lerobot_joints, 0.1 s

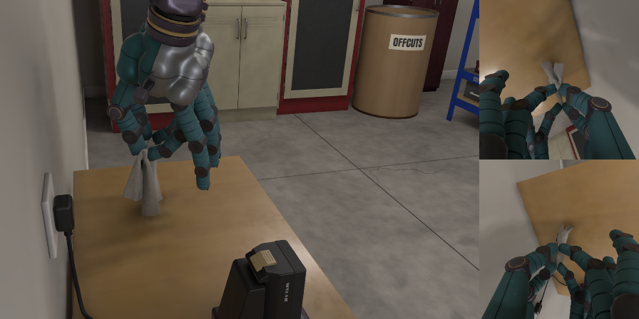R joints -38 74 -34 63 37 47 146, 840 236 1019, 12 29 -95, -79 -55 -27, 0, tips 0 -17 233, 37 128 231, 0 10 235, -37 128 231. L joints 36 47 35 98 -68 37 -125, 804 311 1020, 32 -8 -94, 90 32 28, 1, tips 0 14 233, 37 -128 231, 0 -15 235, -37 -128 231. Torso joints 230. Camera 271 975 1389, 41 -81 -42, -88 -46 4
{"right_j1.pos": -38.0, "right_j2.pos": 73.7, "right_j3.pos": -33.7, "right_j4.pos": 62.8, "right_j5.pos": 37.0, "right_j6.pos": 47.4, "right_j7.pos": 145.9, "right_grip.pos": 0, "right_thumb_x.pos": 0.0, "right_thumb_y.pos": -17.3, "right_thumb_z.pos": 233.1, "right_index_x.pos": 36.8, "right_index_y.pos": 128.1, "right_index_z.pos": 230.6, "right_middle_x.pos": 0.0, "right_middle_y.pos": 10.4, "right_middle_z.pos": 235.3, "right_ring_x.pos": -36.8, "right_ring_y.pos": 128.1, "right_ring_z.pos": 230.7, "left_j1.pos": 36.4, "left_j2.pos": 46.6, "left_j3.pos": 35.1, "left_j4.pos": 97.7, "left_j5.pos": -68.1, "left_j6.pos": 36.6, "left_j7.pos": -125.2, "left_grip.pos": 0, "left_thumb_x.pos": 0.0, "left_thumb_y.pos": 14.2, "left_thumb_z.pos": 233.1, "left_index_x.pos": 36.8, "left_index_y.pos": -127.9, "left_index_z.pos": 230.5, "left_middle_x.pos": 0.0, "left_middle_y.pos": -14.8, "left_middle_z.pos": 235.3, "left_ring_x.pos": -36.8, "left_ring_y.pos": -128.0, "left_ring_z.pos": 230.6, "t1.pos": 230.4}

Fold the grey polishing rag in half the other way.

{"right_j1.pos": -38.0, "right_j2.pos": 73.7, "right_j3.pos": -33.7, "right_j4.pos": 62.8, "right_j5.pos": 37.0, "right_j6.pos": 47.4, "right_j7.pos": 145.9, "right_grip.pos": 0, "right_thumb_x.pos": 0.0, "right_thumb_y.pos": -9.2, "right_thumb_z.pos": 230.1, "right_index_x.pos": 36.9, "right_index_y.pos": 128.0, "right_index_z.pos": 230.7, "right_middle_x.pos": 0.0, "right_middle_y.pos": 0.3, "right_middle_z.pos": 231.3, "right_ring_x.pos": -36.9, "right_ring_y.pos": 128.0, "right_ring_z.pos": 230.8, "left_j1.pos": 36.4, "left_j2.pos": 46.6, "left_j3.pos": 35.2, "left_j4.pos": 97.7, "left_j5.pos": -68.1, "left_j6.pos": 36.6, "left_j7.pos": -125.2, "left_grip.pos": 0, "left_thumb_x.pos": 0.0, "left_thumb_y.pos": 6.1, "left_thumb_z.pos": 230.0, "left_index_x.pos": 36.9, "left_index_y.pos": -127.6, "left_index_z.pos": 231.1, "left_middle_x.pos": 0.0, "left_middle_y.pos": -4.7, "left_middle_z.pos": 231.9, "left_ring_x.pos": -36.9, "left_ring_y.pos": -127.9, "left_ring_z.pos": 230.7, "t1.pos": 230.4}
